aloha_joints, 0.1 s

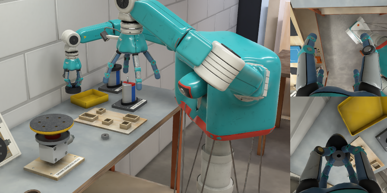R joints 68 79 -70 78 -84 82 58, 492 -509 136, 0 0 -100, -71 71 0, 24, tips 0 -18 123, 19 0 122, 0 20 122, -19 0 122. L joints 104 68 -59 94 -65 115 -34, 417 276 419, 0 0 -100, 0 -100 0, 126, tips 0 73 123, 73 0 123, 0 -73 123, -73 0 123. Torso joints 453. Base. Camera 700 1379 801, -26 -90 -36, -96 28 1
[1.807, 1.193, -1.038, 1.635, -1.129, 2.012, -0.589, 1.00, 0.000, 0.073, 0.123, 0.073, 0.000, 0.123, 0.000, -0.073, 0.123, -0.073, 0.000, 0.123, 1.185, 1.384, -1.224, 1.365, -1.462, 1.440, 1.017, 0.19, 0.000, -0.018, 0.123, 0.019, 0.000, 0.122, 0.000, 0.020, 0.122, -0.019, 0.000, 0.122, 0.453, 0.000, 0.000, 0.000]

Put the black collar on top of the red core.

[1.806, 1.195, -1.038, 1.637, -1.130, 2.011, -0.589, 1.00, 0.000, 0.073, 0.123, 0.073, 0.000, 0.123, 0.000, -0.073, 0.123, -0.073, 0.000, 0.123, 1.140, 1.548, -1.185, 1.575, -1.422, 1.436, 0.664, 0.07, 0.000, 0.009, 0.105, -0.016, 0.000, 0.096, 0.000, -0.016, 0.095, 0.017, 0.000, 0.095, 0.453, 0.000, 0.000, 0.000]
